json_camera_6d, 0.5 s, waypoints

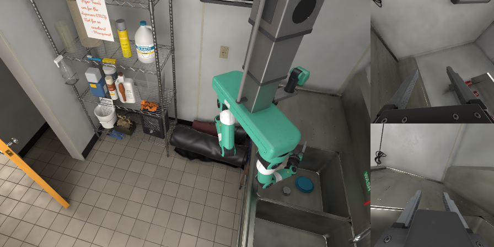R 795 126 1575, 51 -72 47, 82 26 -50, 52. L 440 -153 1575, 84 -55 -1, -27 -41 -87, 71. Base. Camera 2222, 0 -64 -77
{"right": {"position": [0.795, 0.126, 1.575], "rotation": [-0.240, -0.649, -0.722, 0.825, 0.256, -0.504], "gripper": 0.052}, "left": {"position": [0.440, -0.153, 1.575], "rotation": [-0.473, -0.732, 0.490, -0.272, -0.408, -0.872], "gripper": 0.071}, "base": [0.000, 0.000, 0.000]}

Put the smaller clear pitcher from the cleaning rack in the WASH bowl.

{"right": {"position": [0.801, 0.007, 1.557], "rotation": [-0.338, -0.513, -0.789, 0.608, 0.521, -0.599], "gripper": 0.057}, "left": {"position": [0.440, -0.153, 1.575], "rotation": [-0.472, -0.733, 0.490, -0.272, -0.407, -0.872], "gripper": 0.071}, "base": [0.000, 0.000, 0.000]}
